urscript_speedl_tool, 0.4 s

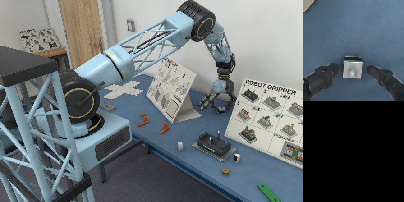R 361 676 1240, 0 100 0, -100 0 1, 49, tips 0 -38 176, 30 121 161, 0 35 178, -30 121 161. Base. Camera 717, -3 44 90, 100 6 0

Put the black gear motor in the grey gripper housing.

speedl(in_tool([0.001, 0.000, 0.004, 0.00, 0.00, 0.00]), a=5)
rq_move(183)
set_thumb([0.000, 0.008, 0.000])
set_index([0.000, 0.000, 0.000])
set_middle([0.000, -0.011, 0.000])
set_ring([0.000, 0.000, 0.000])
set_base([0.000, 0.000, 0.000])
